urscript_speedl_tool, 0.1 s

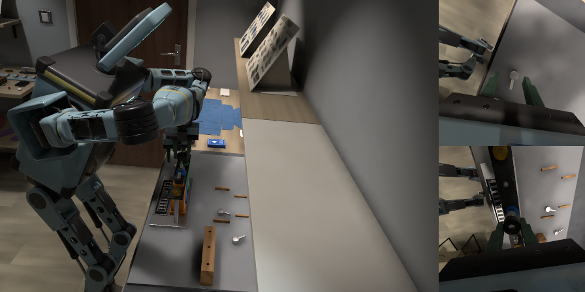R -81 613 1069, 0 100 0, 100 0 4, 34. L -127 772 1308, -3 99 13, 98 1 20, 47. Base. Camera 831, 4 47 88, 100 -8 0

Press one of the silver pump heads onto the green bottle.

speedl(in_tool([-0.001, 0.000, -0.008, -0.08, 0.04, -0.04]), a=5) # right
rq_move(255) # right
speedl(in_tool([0.000, 0.000, 0.000, 0.00, 0.00, 0.00]), a=5) # left
rq_move(145) # left
set_base([0.000, 0.000, 0.00])
